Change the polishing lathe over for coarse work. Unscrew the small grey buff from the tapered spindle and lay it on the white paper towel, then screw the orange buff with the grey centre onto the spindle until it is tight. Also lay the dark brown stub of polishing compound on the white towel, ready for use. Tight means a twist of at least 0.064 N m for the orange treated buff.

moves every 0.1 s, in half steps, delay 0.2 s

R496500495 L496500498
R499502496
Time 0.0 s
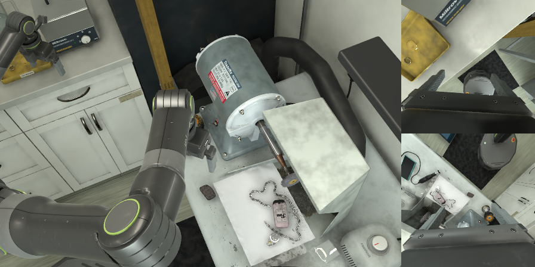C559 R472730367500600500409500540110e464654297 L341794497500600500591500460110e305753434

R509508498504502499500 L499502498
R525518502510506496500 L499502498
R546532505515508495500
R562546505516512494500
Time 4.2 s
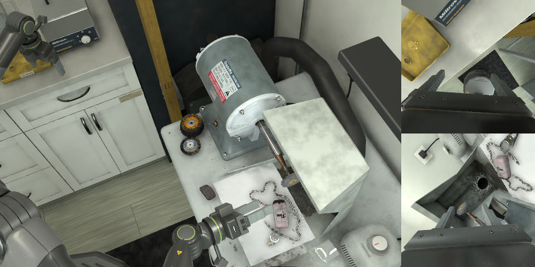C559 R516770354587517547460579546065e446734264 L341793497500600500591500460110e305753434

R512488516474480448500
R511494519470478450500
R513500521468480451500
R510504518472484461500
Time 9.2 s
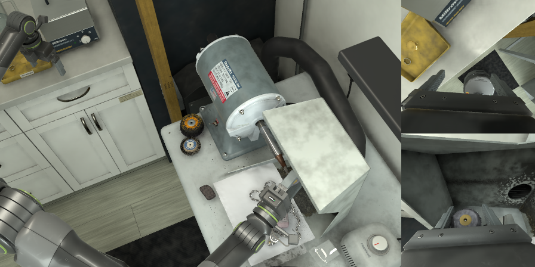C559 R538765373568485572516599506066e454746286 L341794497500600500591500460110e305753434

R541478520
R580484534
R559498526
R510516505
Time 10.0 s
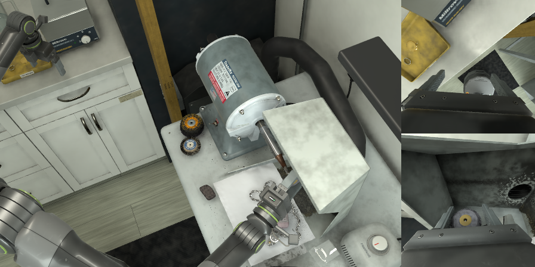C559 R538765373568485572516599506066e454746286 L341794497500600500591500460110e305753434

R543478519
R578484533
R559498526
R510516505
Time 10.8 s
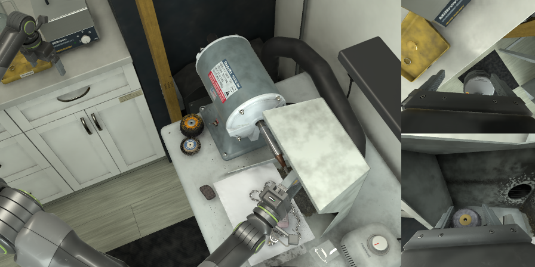C559 R538765372568485572516599506066e454746286 L341794497500600500591500460110e305753434

hold
hold
hold
hold
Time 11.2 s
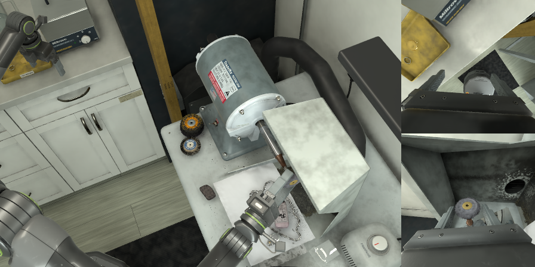C559 R533765370568485571516599506065e451745280 L341794497500600500591500460110e305753434

hold
hold
hold
hold
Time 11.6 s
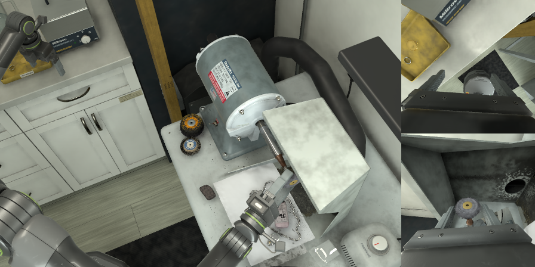C559 R533764370568485571516599506065e451745280 L340793497500600500591500460110e305753434

R508500488495500512500
R514500477491500526500
R507500481489500530500
R501502492488500529500
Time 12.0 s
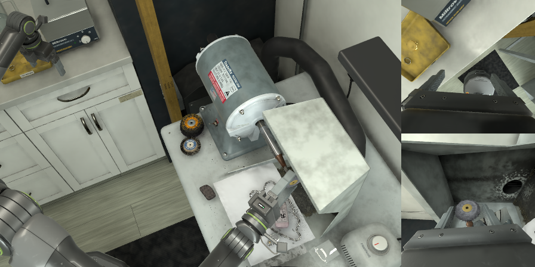C559 R535765368569491572509600503065e452743279 L341794497500600500591500460110e305753434

R496500498492500518500
R496500501
hold
R499500498500500500500
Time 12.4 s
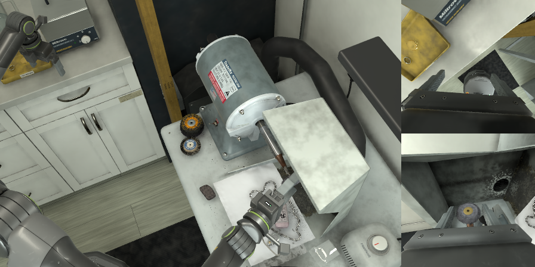C559 R535765367569508572492600497065e456732274 L341794497500600500591500460110e305753434

hold
R497500497
R497500497500500500460
R497500497500500500460
R497500500500500500460
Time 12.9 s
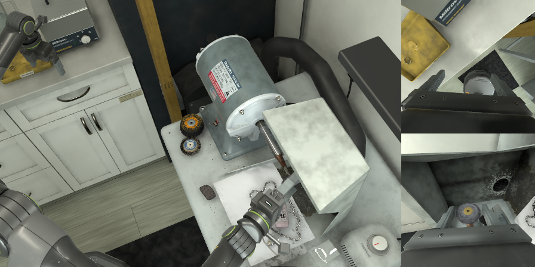C559 R535765367569508572492600497065e456731274 L341793497500600500591500460110e305753434

hold
R497500500500500500490
R497500500500500500490
R497500500500500500490
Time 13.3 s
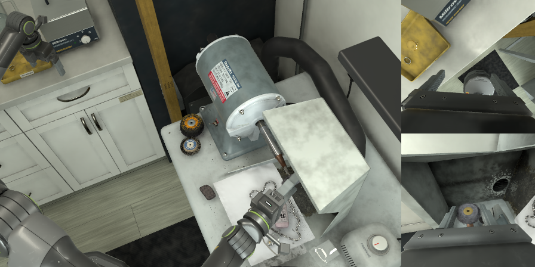C559 R535765367569508572491600497055e456731274 L341793497500600500591500460110e305753434

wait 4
R500500497507500486500
R500500494511500472500
R500498494514500461500
R500498494517500456500
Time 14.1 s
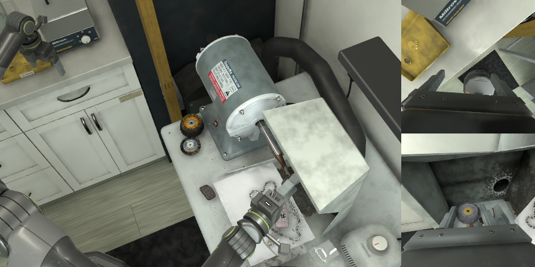C559 R535765367569504572496600499055e455733275 L341793497500600500591500460110e305753434

R500498494518500453500
R502498493519502452500 L497500497
R502498493520502453500
R502498490517502456500
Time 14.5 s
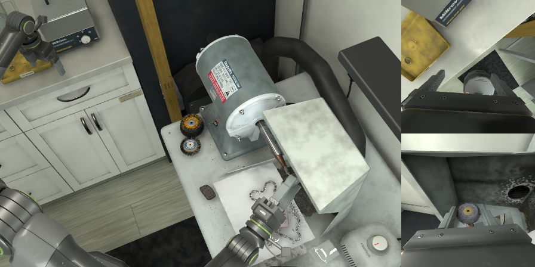C559 R535764367565473571528595511055e450748283 L341794497500600500591500460110e305753434

R501498489517504462500 L499500496
R497500497514502470500 L497500497
R495500504507500483500
L496502501
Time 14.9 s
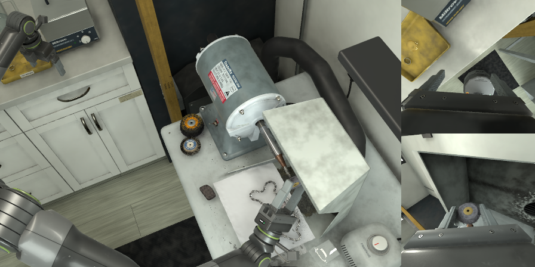C559 R536764365551444565558579522055e451756302 L341793497500600500591500459110e305753434

R495500504 L494502500
R496500501500500500500
R497500497 L500502497
hold
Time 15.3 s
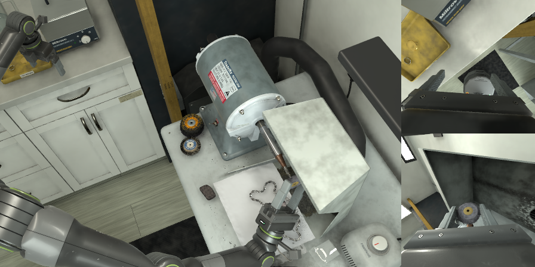C559 R535763366547438563563573525055e453757309 L340794497500600500592500460110e305753434

L499500498
hold
hold
hold
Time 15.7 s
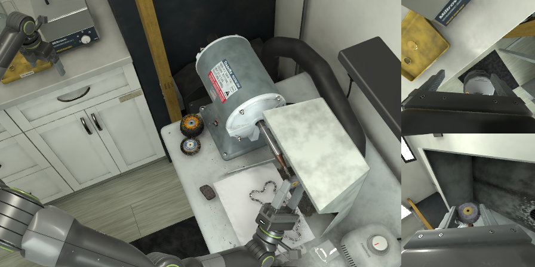C559 R535764366547438563563573525055e453757309 L341794497500600500591500460110e305753434

R499500496500500503500
R500500494497500505500
R502500490495500510500
R503502485495500515500
R501502483493500517500
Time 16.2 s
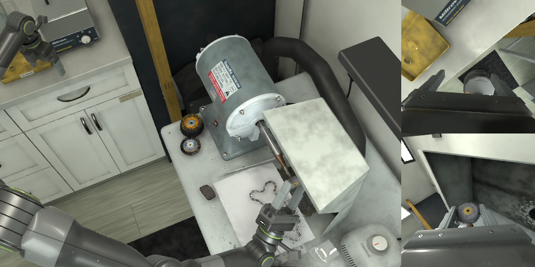C559 R536764365548440564562575524055e452757306 L341794497500600500591500460110e305753434

R497504484493500517500
R484510482493504517500
R472516480493510517500
R467518483492524507500
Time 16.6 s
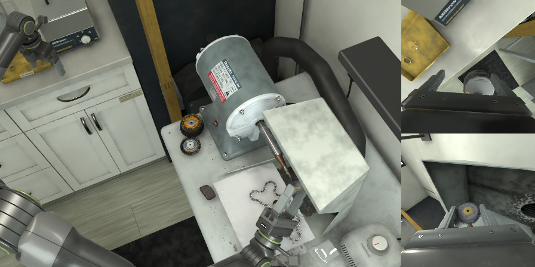C559 R536764362555450567552583520055e450755295 L341793497500600500591500460110e305753434

R469518492493540495500
R473522499491550492500
R473526502485556495500
R472528501480556501500
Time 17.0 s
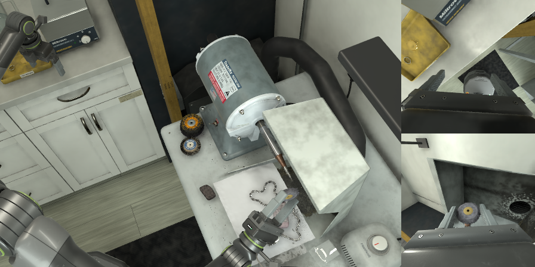C559 R531768358569456557550587506055e444756286 L340793497500600500591500460110e305753434

R470530499477554507500
R469534501471552512500
R469536503466548519500
R469540503460544527500
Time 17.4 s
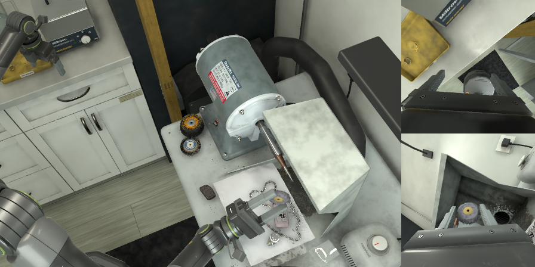C559 R525774359588464530544585473055e435765290 L341793497500600500591500460110e305753434

R467542505454540532500
R464544504449532536500
R463546506443524541500
R461546507439514545500
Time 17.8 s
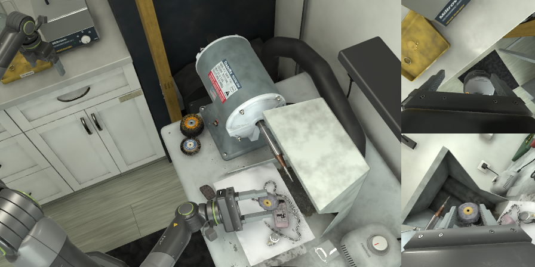C559 R518783360599487505513577438055e428771296 L341794497500600500591500460110e305753434

R460546508437506549500
R455546510435496551500
R457546511438488548500
R468550509455488536500
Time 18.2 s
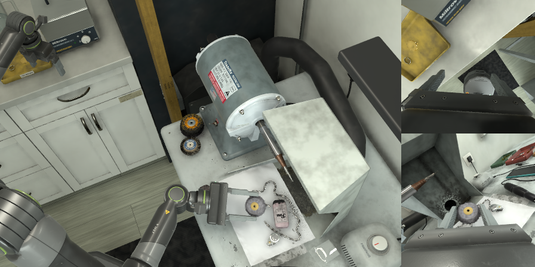C559 R510793362597520491483540410055e424774301 L341793497500600500591500460110e305753434

R480554504474492522500
R489552499488496510500
R496542498
R499528498
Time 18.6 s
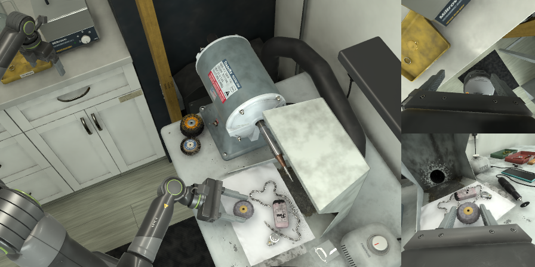C559 R503804364589543487484502401055e423776305 L341794497500600500591500460110e305753434

R499514498
R497506500
hold
hold
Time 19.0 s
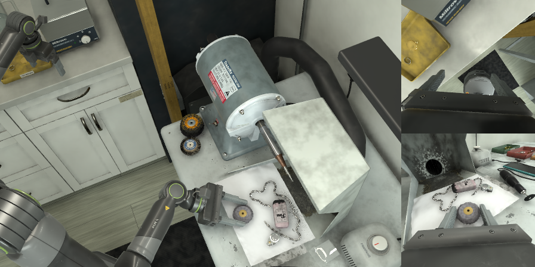C559 R502811364589544487485500401055e421777306 L341793497500600500591500460110e305753434

hold
R499500498500500500517
hold
hold
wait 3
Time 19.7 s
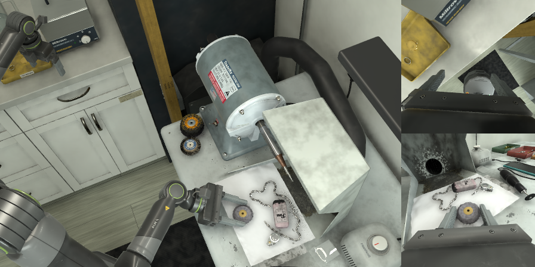C559 R502811364589544487485500401059e421777306 L341794497500600500591500460110e305753434

hold
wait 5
R494490500
R490476501
R479462503
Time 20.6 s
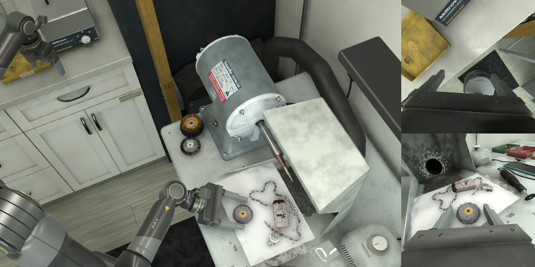C559 R502811364589544487485500401072e421777306 L341793497500600500591500460110e305753434

R463446509500498500500
R450448528500492500500
R444468554501484502500
R443486578503476503500
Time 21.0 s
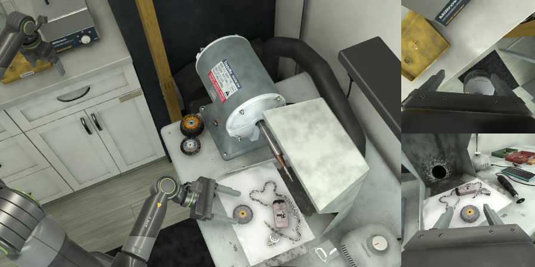C559 R496801366589544488487500401072e419777305 L341793497500600500591500460110e305753434

R445496592503472503500 L497502500
R446502600503468503500
R443502599503466503500
R441500596503468500500
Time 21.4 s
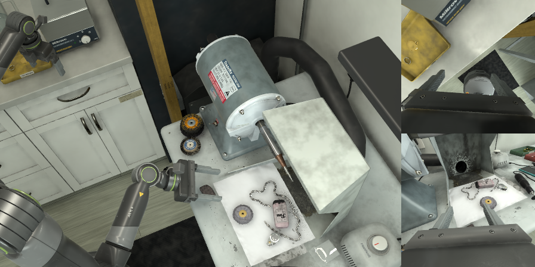C559 R484798384588547505505502400072e409781312 L340794497500600500591500460110e305753434

R441500596502468499500
R439500595502466499500
R439498595500466497500
R438498593500468494500
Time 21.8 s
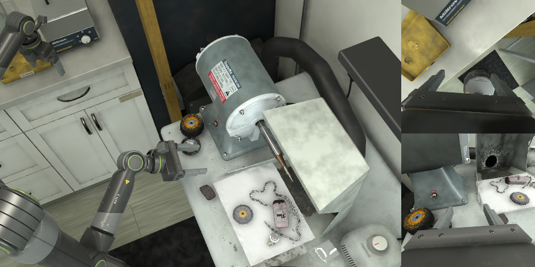C559 R471798406584547527530502405072e397783323 L340794497500600500591500460110e305753434

R437496592500468494500
R442496577500470494500
R458496555502478496500
R475498532502488499500
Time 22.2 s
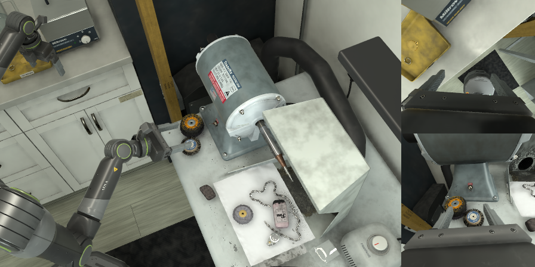C559 R458797427577544547552501415072e388783333 L340794497500600500591500460110e305753434

R489500512502494499500
hold
hold
hold
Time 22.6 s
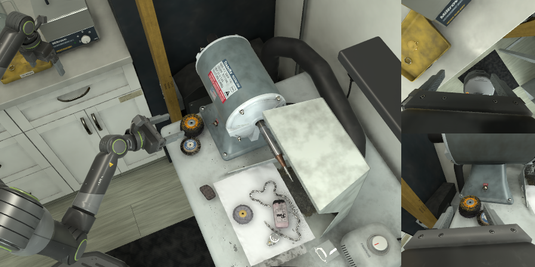C559 R453796434573542554559500419072e384782337 L340794497500600500591500460110e305753434

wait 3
R502502496
hold
hold
R500502497
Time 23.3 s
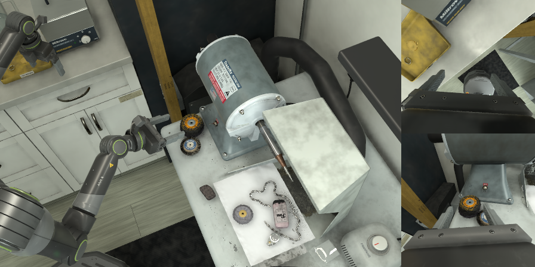C559 R453796434573542554559500419072e384782337 L340794497500600500591500460110e305753434

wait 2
R511512504500500500520
R523526512
R534532518498500501500
R540534521
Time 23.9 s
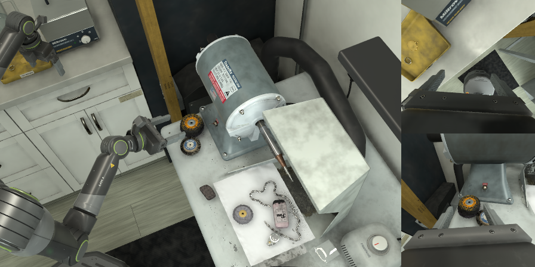C559 R454797434573542554559500419072e386782337 L340794497500600500591500460110e305753434

R537526521
R530516519
R520508514
R512506508
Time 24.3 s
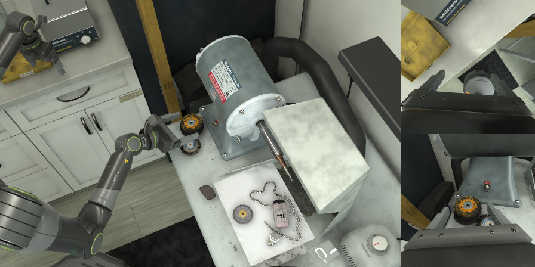C559 R462804439573543553559500419092e396781341 L340794497500600500591500460110e305753434

R507504502
hold
hold
hold
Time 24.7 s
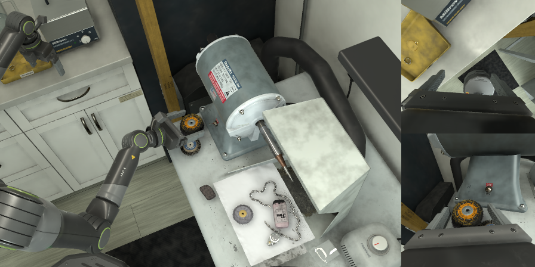C559 R466806441573543553559500419092e400781343 L340794497500600500591500460110e305753434

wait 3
R497500500
hold
hold
R499502498
hold
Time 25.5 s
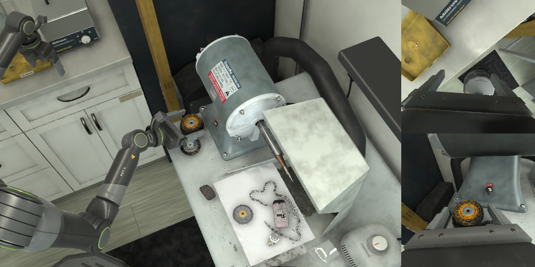C559 R466805442573543553559500419092e399780343 L340794497500600500591500460110e305753434

R499500498500500500460
R499500498500500500460
R499500498500500500460
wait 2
R500502497502500499460
R500502497502500499460
R500502497500500500490
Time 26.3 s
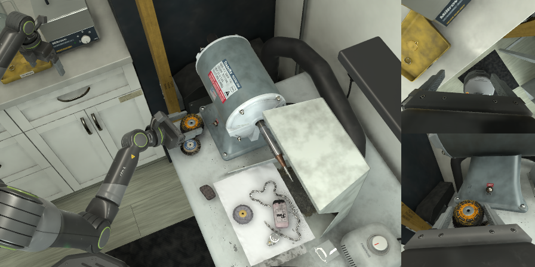C559 R466805442573543553559500419070e399780343 L340794497500600500591500460110e305753434

R500502497500500500490
R500502497500500500490
hold
hold
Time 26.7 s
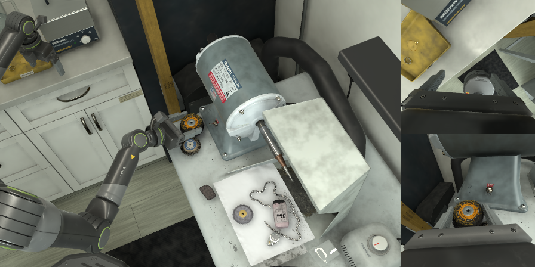C559 R466805442573542554559500419069e399780343 L340794497500600500591500460110e305753434

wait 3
R497494497
R493482492
R484462485503502500500
R481448472507506502500
R492452451524518506500
